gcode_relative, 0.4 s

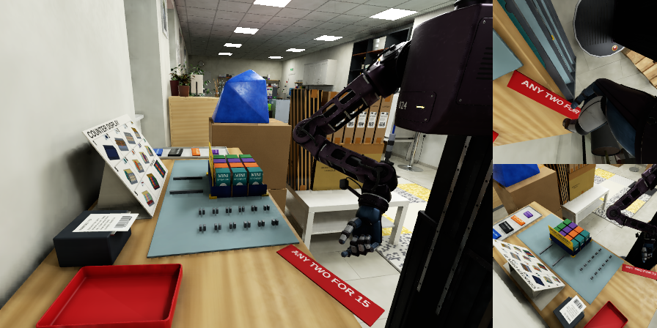R 248 87 55, 73 65 -21, -30 2 -95, 12, tips 13 21 104, 13 55 105, 5 37 61, -8 34 55, -18 33 49. Base. Camera 462 544 386, 3 -95 -30, -100 -4 4

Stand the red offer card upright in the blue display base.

G91 G1 X2.9 Y1.1 Z-35.4 A-0.8 B-12.1 C10.0 S5.5
M100 (thumb) 0.0 2.3 -0.5
M100 (index) 0.1 -2.2 -0.2
